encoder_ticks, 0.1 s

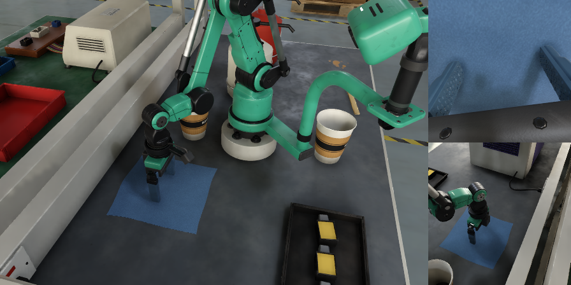R joints -10 25 157 0 90 56, 261 44 22, 0 0 -100, 72 69 0, 76. Camera 442 575 587, -39 -67 -63, -86 50 1
1939,2336,3832,2048,3072,2686,76

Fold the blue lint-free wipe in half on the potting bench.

1939,2336,3832,2048,3072,2686,76
